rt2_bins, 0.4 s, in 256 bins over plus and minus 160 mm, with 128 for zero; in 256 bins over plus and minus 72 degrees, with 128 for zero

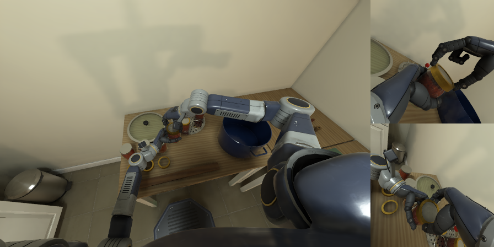R 474 -45 245, 0 0 -100, 70 71 0, 63, tips 15 7 125, 24 85 125, 7 85 125, -10 43 56, -22 42 51. L 472 -63 187, 0 -100 -7, -100 0 0, 59, tips 15 -14 124, 20 -97 127, 4 -78 125, -13 -84 121, -28 -89 109. Base. Camera 107 -18 744, 60 -14 -79, -23 -97 0

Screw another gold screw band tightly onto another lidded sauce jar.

0 127 127 128 128 128 54 127 128 128 128 128 128 128 128 128 128 128 128 128 128 128 128 128 128 128 128 128 128 139 128 128 128 128 128 128 128 128 128 128 128 128 128 128 128 128 128 128
